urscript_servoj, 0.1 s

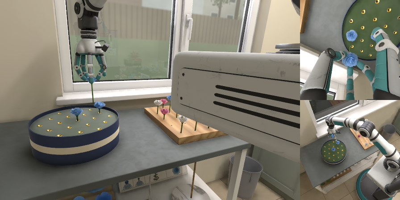R joints -10 52 66 0 62 -42, 730 119 232, 0 -1 -100, 62 79 -1, 38, tips 0 -26 147, 89 -29 145, 16 23 147, -16 22 146, -90 -29 145. Torso joints 767. Base. Camera 8 370 347, 76 -59 -28, -61 -79 3
servoj([-0.1761, 0.9102, 1.1461, -0.0076, 1.0865, -0.7247])
rq_move(194)
set_thumb([0.000, -0.026, 0.147])
set_index([0.089, -0.029, 0.145])
set_middle([0.016, 0.023, 0.147])
set_ring([-0.016, 0.022, 0.146])
set_little([-0.090, -0.029, 0.145])
set_torso([0.767])
set_base([0.000, 0.000, 0.0000])

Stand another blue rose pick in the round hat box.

servoj([-0.1899, 0.9451, 1.1102, -0.0022, 1.0857, -0.7127])
rq_move(217)
set_thumb([0.000, -0.019, 0.144])
set_index([0.089, -0.028, 0.146])
set_middle([0.011, 0.017, 0.144])
set_ring([-0.012, 0.018, 0.144])
